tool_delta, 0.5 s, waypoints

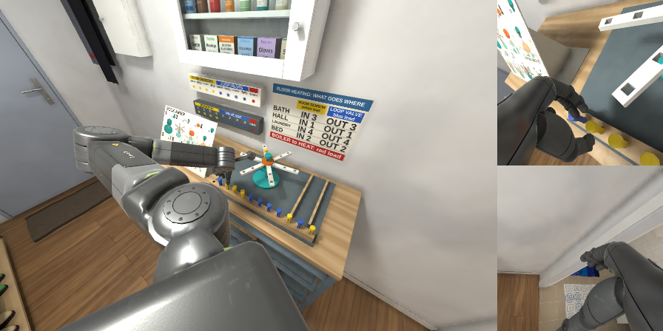R 573 27 -11, -1 100 0, 90 1 43, 96, tips 15 -12 123, 21 106 124, 4 106 125, -13 107 122, -28 104 102. L -98 530 525, 0 100 0, 34 0 -94, 31, tips 15 -24 124, 24 -70 126, 6 -70 125, -10 -40 66, -21 -39 60. Base. Head 65 40. Camera 636, 0 65 76, 100 0 0

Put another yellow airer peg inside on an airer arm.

R500500500 L498499520500500500501t500500500i500500500m500501500r500500500l500500500 B500500500
